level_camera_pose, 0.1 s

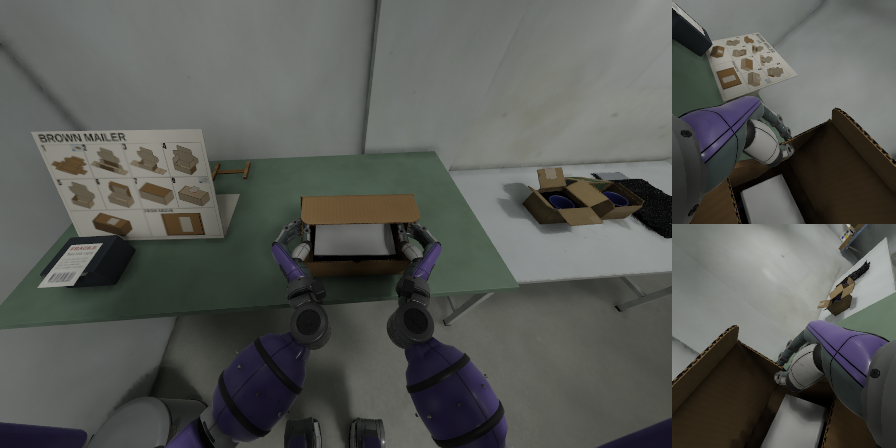R 166 417 333, -33 4 94, 94 -6 33, 2, tips 16 38 124, 23 56 126, 2 53 124, -12 53 119. L -78 414 331, 33 3 95, 94 7 -33, 0, tips 18 -41 123, 25 -54 124, 1 -55 126, -12 -53 121. Base. Head 0 51. Camera 1371, 0 77 63, 100 0 0
R541604333467504594594494533002t500500500i500500500m500500500r500500500 L481603333533503595594507467000t500500500i500500500m500500500r500500500 B500500500 E500500

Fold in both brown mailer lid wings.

R541605334467505594594495534005t499498500i500501500m499503500r500504500 L481604333534505594594506466000t502467481i495516492m503514493r501503498
